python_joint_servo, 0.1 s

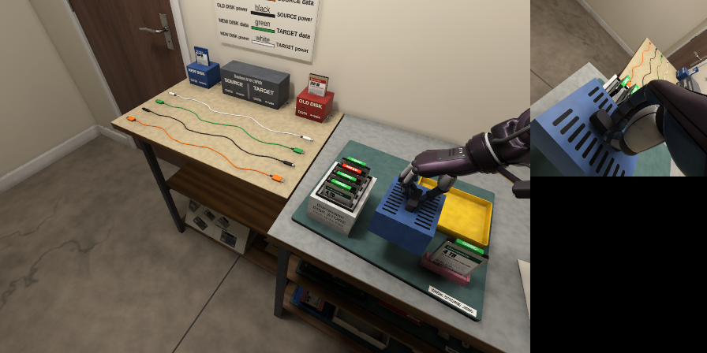R joints 105 53 -110 90 -52 56 127, 511 -175 173, 0 0 -100, 22 97 0, 11, tips 14 29 104, 17 53 105, 4 51 105, -10 46 102, -23 49 92. Torso joints 681. Base. Camera 129 18 553, 67 19 -72, 26 -96 0
arm.servo_j([1.829, 0.932, -1.923, 1.574, -0.910, 0.985, 2.212])
arm.gripper.move(0.011)
arm.move_thumb(0.014, 0.029, 0.104)
arm.move_index(0.017, 0.053, 0.105)
arm.move_middle(0.004, 0.051, 0.105)
arm.move_ring(-0.010, 0.046, 0.102)
arm.move_little(-0.023, 0.049, 0.092)
torso.move(0.681)
base.move(0.000, 0.000, 0.000)

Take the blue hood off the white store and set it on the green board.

arm.servo_j([1.725, 0.929, -1.938, 1.570, -0.936, 0.896, 2.159])
arm.gripper.move(0.000)
arm.move_thumb(0.013, 0.049, 0.096)
arm.move_index(0.017, 0.041, 0.101)
arm.move_middle(0.004, 0.045, 0.102)
arm.move_ring(-0.010, 0.045, 0.101)
